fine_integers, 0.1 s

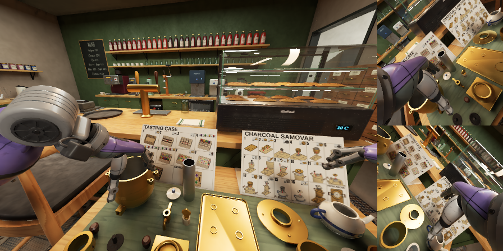R 440 -330 294, 27 -7 -96, 91 35 23, 96, tips 15 -12 123, 21 106 124, 4 106 125, -13 107 122. L 445 175 261, 0 0 -100, -90 44 0, 96, tips 15 12 123, 21 -106 124, 4 -106 125, -13 -107 122. Base. Head 6 20. Camera 202 9 506, 93 9 -34, 10 -99 0
43965,-33035,29445,16489,23594,1456,9600,1504,-1207,12306,2110,10577,12420,395,10632,12527,-1255,10683,12158,44509,17539,26140,16590,-26628,20,9600,1503,1199,12308,2110,-10566,12423,396,-10620,12530,-1255,-10690,12154,0,0,0,1009,3500

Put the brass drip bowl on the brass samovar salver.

40958,-33849,27190,18338,24363,550,9600,1493,-1193,12310,2112,10562,12425,394,10616,12531,-1256,10666,12164,44499,17549,26123,16591,-26625,8,9600,1503,1199,12308,2110,-10566,12423,396,-10620,12530,-1255,-10690,12154,1,-1,0,1009,3500
